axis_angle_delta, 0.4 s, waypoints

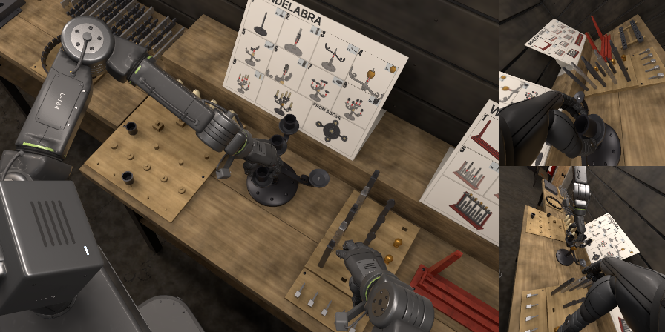R 471 -226 324, 0 0 -100, 44 90 0, 81, tips 13 -10 103, 18 89 104, 3 89 105, -11 90 102, -24 88 86. L 511 89 201, -2 2 -100, -84 54 3, 37, tips 13 -15 104, 20 -64 105, 5 -64 105, -8 -33 53, -18 -33 48. Base. Camera 188 -290 1190, 28 37 -89, 80 -59 1

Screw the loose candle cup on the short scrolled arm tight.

right position: 0.0 0.0 0.0
left position: 0.2 -0.1 0.1; rotation: 0.00 -0.03 1.00 57.0; gripper: 2.8; thumb: 0.0 -0.5 0.0; index: 0.0 0.4 0.0; middle: 0.0 0.4 0.0; ring: -0.1 -0.1 0.2; little: 0.0 0.0 0.2
base: 0.0 0.0 0.0
